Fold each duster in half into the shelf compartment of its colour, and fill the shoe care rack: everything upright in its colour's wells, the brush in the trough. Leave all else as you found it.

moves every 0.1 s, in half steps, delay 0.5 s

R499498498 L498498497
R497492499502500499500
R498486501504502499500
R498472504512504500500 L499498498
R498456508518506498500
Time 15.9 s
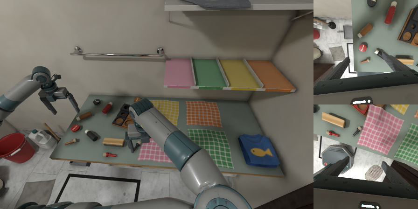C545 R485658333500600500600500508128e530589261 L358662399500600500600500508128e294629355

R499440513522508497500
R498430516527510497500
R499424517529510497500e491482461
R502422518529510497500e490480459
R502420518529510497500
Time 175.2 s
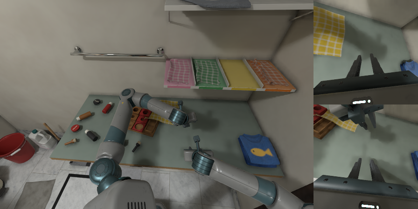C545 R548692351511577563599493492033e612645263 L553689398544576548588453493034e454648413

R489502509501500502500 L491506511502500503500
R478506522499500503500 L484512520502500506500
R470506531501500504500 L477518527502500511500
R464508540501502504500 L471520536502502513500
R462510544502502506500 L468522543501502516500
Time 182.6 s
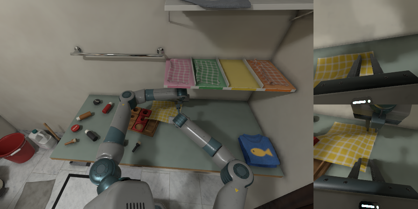C545 R532707416504577564600501492034e578659303 L539707461505585552600500491033e452653414

R503488501497504495509
R491486504
R476486507
R468494506499500498500
R471500507
R477506505
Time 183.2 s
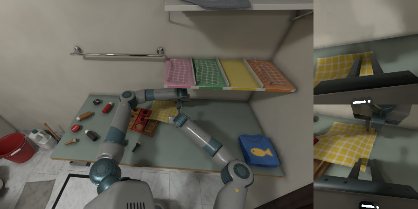C545 R533706416506578563600500491033e578658303 L540707461505585552600500491033e453653414

R484508501
hold
hold
hold
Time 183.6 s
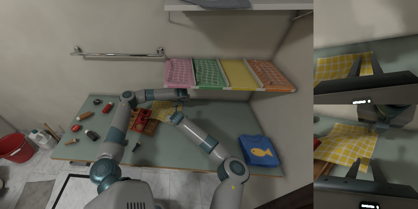C545 R528705417507578562599499490043e573657306 L540707461505585552600500491033e453653414

hold
R500500500
R500504500 L503504498
R500506500
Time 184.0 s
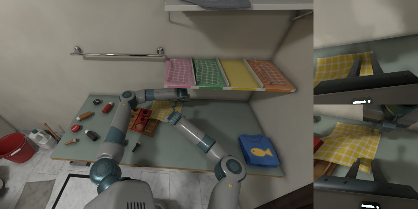C545 R526706417507578562599499490043e572657307 L540707461505585552600500491033e453653414

R499506498
R499508498
hold
R501506497
R499506498499500498493 L502506496500500500495
R497504499 L501506497
R494506499499500498490 L496506498500500500495
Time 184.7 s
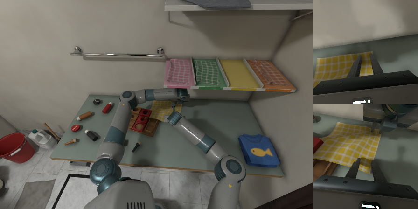C545 R526707418507578562600499490043e572658307 L540707461505585552600500491033e453653414

R494506499 L494506499
R494504499500500500490 L490504499498500501494
R493504500498500501490 L490506499
R493504500497500499495 L490506499498500501495
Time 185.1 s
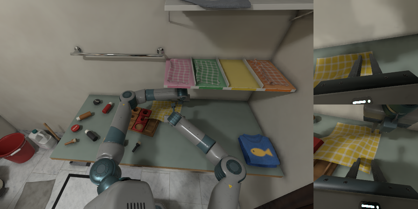C545 R526707418507578563600499490036e572658307 L540707460505585552600500491028e453653414

R490506499 L488506500
R490504499499500498493 L488506500499500503495
R487504499500500500500 L488506500499500503500
R490504499500500500496 L488506500499500503497
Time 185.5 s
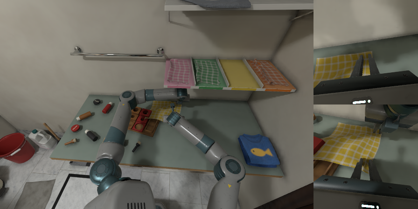C545 R525707418507578563600499490023e571658307 L540707460506585552600499491019e452653414

R490506499 L487506502
R490506499500500500495 L488506500498500501495
R487504499 L488506500
R487504499 L488506500
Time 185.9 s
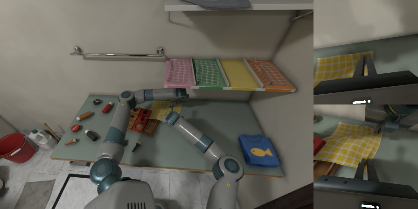C545 R524707418508578562599498490011e570658308 L539707460506585552600499490010e451653414

hold
hold
hold
hold
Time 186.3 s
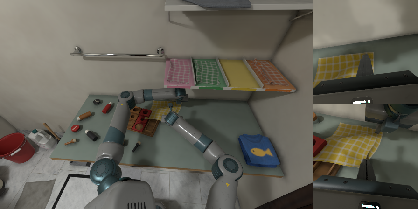C545 R523707418508578563599498490002e569658309 L537707461506586551599499490000e449653414

hold
L494496499
L493492500501496504528
L492490498
L493488497502498503539
L492492498501500502500
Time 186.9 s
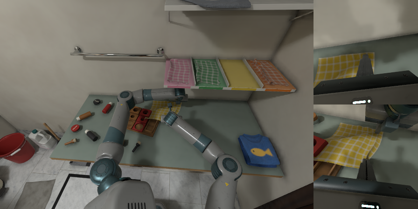C545 R522707418508578563599498490002e569658309 L537707461507586551599499490000e449653414

L492496498
L494502499
L496506498
L499506498
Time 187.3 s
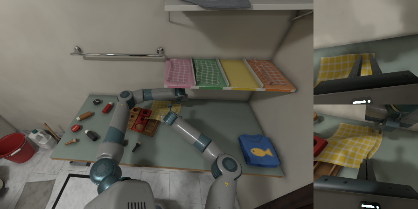C545 R522707418508578562599497490002e569657309 L536706461504586552600501491054e449653414

hold
L499500498
hold
hold
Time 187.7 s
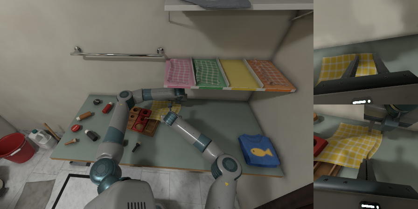C545 R522707418508578563599498490002e569657309 L535706461504586552600501491054e448653414

L499502498
hold
L499504498
hold
L499506498
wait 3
L499506498499500503496
L497506499
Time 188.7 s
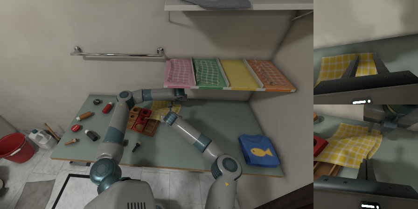C545 R522707418508577563599498490002e569658309 L535707461505585552600500491054e448653414

L494506499499500503496
L493506500
L490506499498500501495
L490506499
L488506500499500503494
L488506500
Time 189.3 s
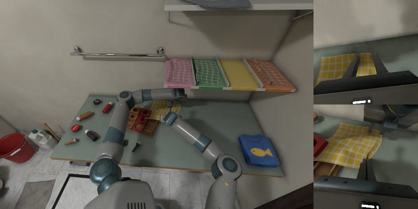C545 R522707418508577563599498490002e569658309 L535707461505585552600500491047e448653414

L488506500499498503491
L488506500499498503490
L486508500499498503492
L486506500
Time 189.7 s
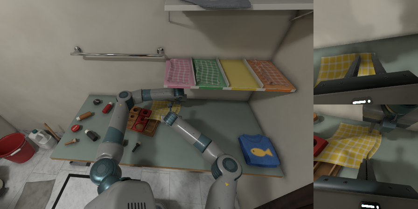C545 R522707418508577563599498490002e569658309 L534707461505585552600500491038e447653414

L486506500499500503492
L486506500
L486506500499500503492
L484506501499500503492
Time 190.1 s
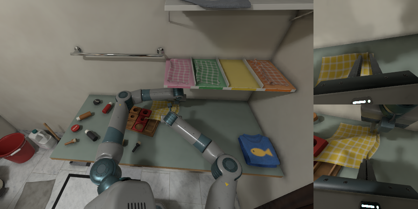C545 R522707418508577563599498490002e569658309 L533707461505585552600500491022e446653414

L484506501
L484506501
hold
hold
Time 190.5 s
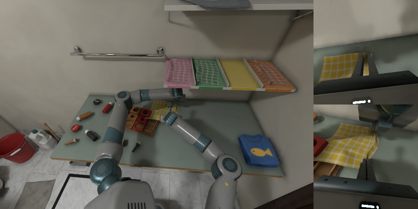C545 R522707418508577563599498490002e569658309 L532707461505585552600500491006e444654414

L493508500
hold
L493506500
hold
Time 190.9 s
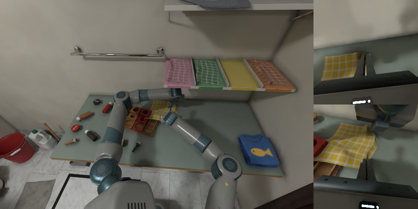C545 R522707418508577563599498490002e569658309 L530707461505585552600500490006e443654414

hold
R496502498 L493502500
R496498498 L493500500
L496498501
L496498501499498503495
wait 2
R499498498
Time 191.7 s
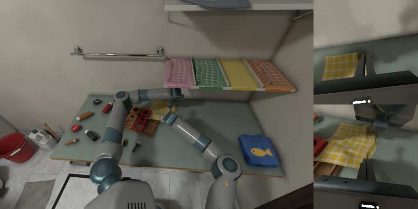C545 R522707418508578563599498490002e569658309 L530707461505585552600500491005e442654415

L499498498500500500500
hold
hold
hold
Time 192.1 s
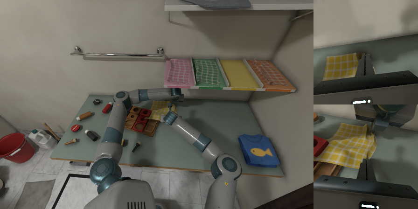C545 R521707418508578562600498490002e568658309 L529707461504586552600501491002e443654414

L501498497
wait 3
R498496497 L499496496501500497500
R498494497499500503500 L498496497498500494500
R498490497 L498494497499500491500
R498488497 L496490498498500487500
R498486497501500502500 L496486498500500486500
R498484497 L496486498499500484500
R496484498502500503500 L496486498499500484500
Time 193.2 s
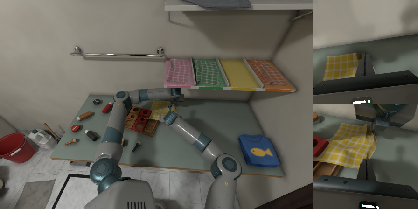C545 R521706418508578562600498490002e568657309 L529707461504586552600500491002e442654415

R496484498501500504500 L496486498498500482500
R496484498 L496486498498502482500
R498484497499500503500 L495486496498502482500
R497486495501500502500 L497486495498502482500
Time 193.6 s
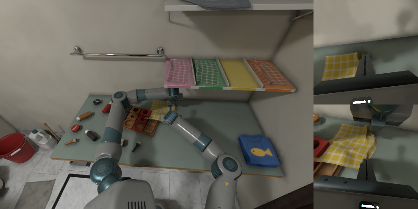C545 R521705418506578562600500490002e569657309 L529706461510585551599493491002e437654414

R497486495502500503500 L497484495498500482500
R497486495 L496486498498500482500
R497486495501500504500 L496486498499500484500
R498486497 L494486499499500484500
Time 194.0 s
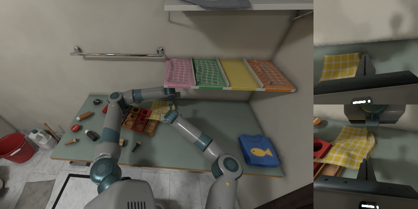C545 R520702418505578562600502490002e569656309 L528704461519584550598483491002e431655414

R496486498 L496486498499500484500
R498486497499500503500 L496486498498500482500
R496484498502500503500 L496486498498500482500
R496484498502500503500 L495484496500500481500
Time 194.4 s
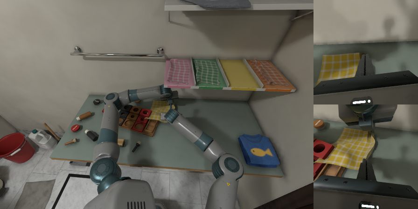C545 R520700418504578563599503490002e570656308 L528702461528583549596473491002e425656413

R496484498502500503500 L497484495500500481500
R496484498 L497484495498500482500
R496484498499500503500 L496484498499500484500
R496486498499500503500 L495484496499502484500
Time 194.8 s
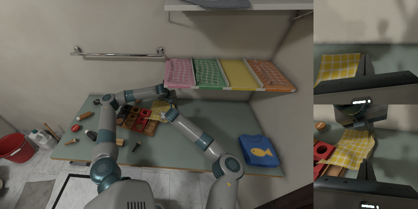C545 R519698417502578562599505490002e570655308 L527700461536580548593464492002e420657412

R495486496501500504500 L493482497499502484500
R495486496 L493484497499502484500
R495484496 L493484497498500487500
R495484496501500502500 L495484496500500488500
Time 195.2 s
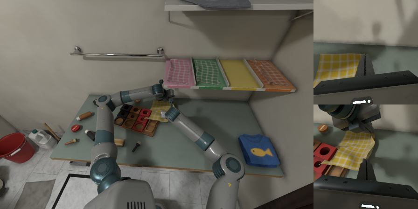C545 R519696418501578563599507490002e570654308 L526698461544576548588454492002e414658411

R495484496501500504500 L495484496499500491500
R495484496 L493484497499500491500
R496484498 L493484497499500491500
R496484498501500502500 L493484497499500491500
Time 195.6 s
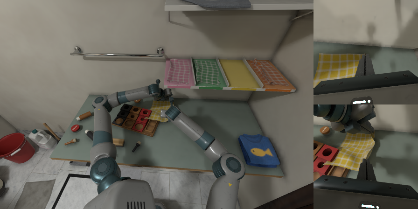C545 R518694417499578563599509490002e570654308 L525695461551572547584446492002e409659410

R493486497502500503500 L493484497500500493500
R493486497 L493484497500500493500
R495486496501500504500 L495482496500500493500
R495484496 L495482496500500493500
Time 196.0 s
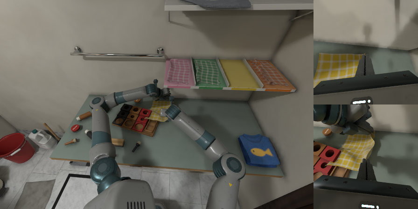C545 R517692417498577563599511490002e570653308 L524693460555569546581441492002e406659409

R493484497 L495484496500500493500
R493484497499500503500 L495484496500500493500
R493486497e496492501 L495482496499500491500
R495486496502500503500e498492501 L494482494
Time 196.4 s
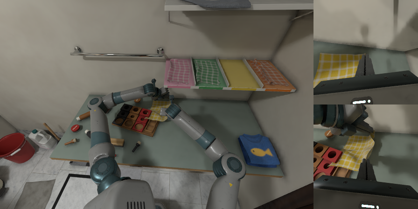C545 R516690417497577564599512490002e570652308 L523691460558567546578438493002e403659408

R495486496 L494482494500500493500
R493484497501498504500 L493482497500500493500
R493484497 L493484497499500491500
R493484497499500503500 L492484498
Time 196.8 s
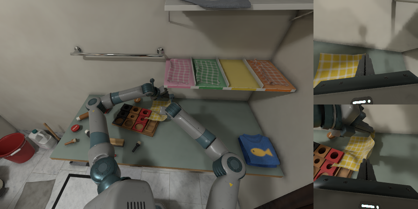C545 R515687417496577563599514490002e569651308 L522689460561565546575434493002e401659407

R495484496501500502500 L492484496500500493500
R495484496 L493482497500500493500
R495484496502500503500 L493484497500500493500
R495484496 L493484497500500493500
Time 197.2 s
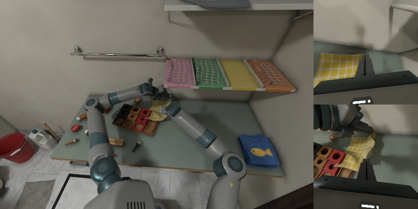C545 R514685417494577564598516491002e569650308 L521686460564562546572431493002e398659406

R495486496501500504500 L492484496500500493500
R495486496 L492484496499500491500
R495486496499500503500 L492484496
R493486497 L493486497500500493500
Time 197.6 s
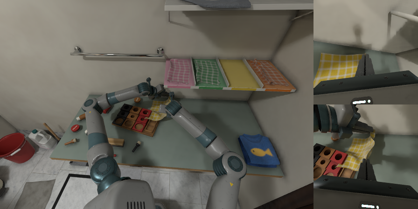C545 R513683417493577564598517491002e569649308 L520684460566560546569428493002e396659405

R493486497499500503500 L493484497500500493500
R492486496 L491484497500500493500
R492486496502500503500 L491484497498500494500
R492486496 L492484496498502494500
